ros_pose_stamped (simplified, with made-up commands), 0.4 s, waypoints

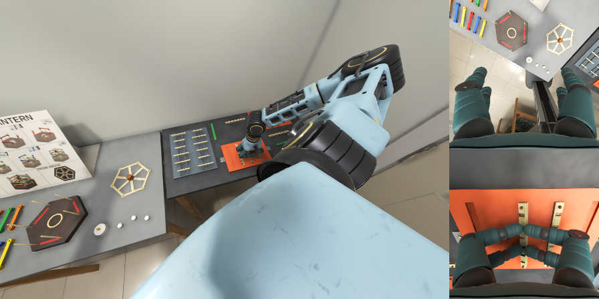R 276 -409 808, 0 0 -100, 51 86 0, 0, tips 19 -9 109, 19 7 107, -19 7 107, -19 -9 109. L 532 249 1180, 0 0 -100, 0 -100 0, 112, tips 19 66 131, 19 -66 131, -19 -66 131, -19 66 131. Base. Head -47 57. Camera 100 -52 1430, 38 -40 -83, -73 -69 0
right_pose: {position: {x: 0.2765, y: -0.4094, z: 0.8081}, orientation: {x: -0.266, y: -0.964, z: -0.001, w: 0.001}}
right_gripper: {position: 0.0003}
right_thumb: {thumb_x: 0.0186, thumb_y: -0.0095, thumb_z: 0.1092}
right_index: {index_x: 0.0186, index_y: 0.0070, index_z: 0.1067}
right_middle: {middle_x: -0.0186, middle_y: 0.0071, middle_z: 0.1068}
right_ring: {ring_x: -0.0186, ring_y: -0.0093, ring_z: 0.1094}
left_pose: {position: {x: 0.5324, y: 0.2490, z: 1.1803}, orientation: {x: 1.000, y: 0.000, z: -0.001, w: 0.000}}
left_gripper: {position: 0.1117}
left_thumb: {thumb_x: 0.0186, thumb_y: 0.0661, thumb_z: 0.1310}
left_index: {index_x: 0.0186, index_y: -0.0661, index_z: 0.1310}
left_middle: {middle_x: -0.0186, middle_y: -0.0661, middle_z: 0.1310}
left_ring: {ring_x: -0.0186, ring_y: 0.0661, ring_z: 0.1310}
base: {forward: 0.0000, left: 0.0000, turn_left: 0.000}
head: {pan: -0.814, tilt: 0.987}

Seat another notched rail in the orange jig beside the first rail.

right_pose: {position: {x: 0.2760, y: -0.4098, z: 0.8074}, orientation: {x: -0.267, y: -0.964, z: 0.000, w: 0.001}}
right_gripper: {position: 0.0000}
right_thumb: {thumb_x: 0.0186, thumb_y: -0.0055, thumb_z: 0.1062}
right_index: {index_x: 0.0186, index_y: 0.0061, index_z: 0.1070}
right_middle: {middle_x: -0.0186, middle_y: 0.0054, middle_z: 0.1066}
right_ring: {ring_x: -0.0186, ring_y: -0.0033, ring_z: 0.1044}
left_pose: {position: {x: 0.5330, y: 0.2489, z: 1.1801}, orientation: {x: 1.000, y: 0.000, z: -0.001, w: 0.000}}
base: {forward: 0.0000, left: -0.0001, turn_left: 0.000}
head: {pan: -0.813, tilt: 0.987}
